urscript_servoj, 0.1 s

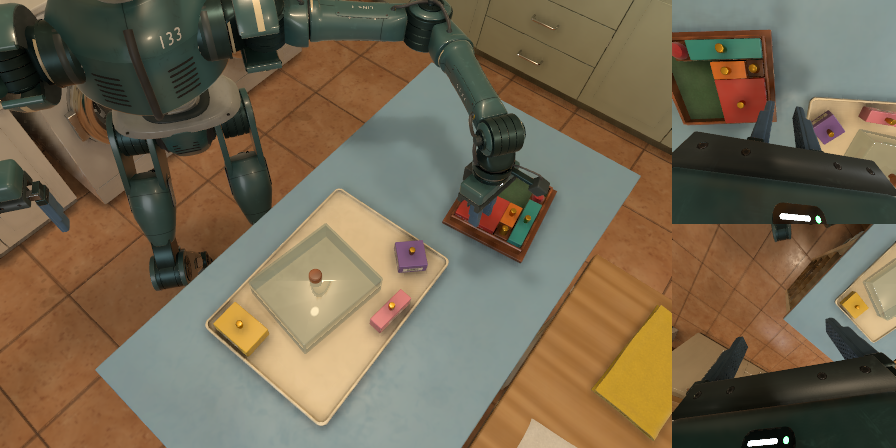R joints 106 42 -73 99 -72 115 -117, 420 -190 1129, 0 0 -100, 0 100 0, 110. L joints 79 80 -77 81 -96 85 29, 447 557 919, 11 6 -99, 47 -88 0, 27. Torso joints 353. Base. Camera 876 150 1737, -50 14 -86, 25 97 1
servoj([1.8576, 0.7280, -1.2662, 1.7270, -1.2541, 2.0139, -2.0354]) # right
rq_move(0) # right
servoj([1.3755, 1.3908, -1.3443, 1.4143, -1.6733, 1.4903, 0.5069]) # left
rq_move(192) # left
set_torso([0.353])
set_base([0.000, 0.000, 0.0000])

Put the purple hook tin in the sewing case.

servoj([1.3658, 1.3485, -1.3355, 1.5221, -1.6653, 1.5442, 0.6711]) # left
set_base([0.000, 0.000, 0.0003])
